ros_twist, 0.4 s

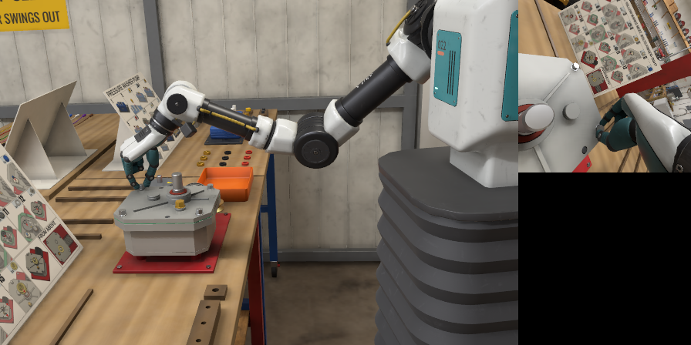R 612 -399 1020, 9 -24 -97, 94 34 0, 1, tips 15 35 124, 16 58 125, 7 45 63, -10 41 56, -22 41 51. Base. Camera 446 815 1442, -9 -94 -32, -99 11 -4

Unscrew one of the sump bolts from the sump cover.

twist: {linear: {x: -0.002, y: -0.002, z: -0.001}, angular: {x: -0.22, y: -0.21, z: 1.59}}
gripper: {position: 0.000}
thumb: {thumb_x: 0.000, thumb_y: 0.000, thumb_z: 0.000}
index: {index_x: 0.000, index_y: 0.000, index_z: 0.000}
middle: {middle_x: 0.000, middle_y: 0.000, middle_z: 0.000}
ring: {ring_x: -0.001, ring_y: 0.003, ring_z: -0.002}
little: {little_x: 0.000, little_y: 0.000, little_z: 0.000}
cmd_vel: {linear: {x: 0.000, y: 0.000}, angular: {z: 0.000}}
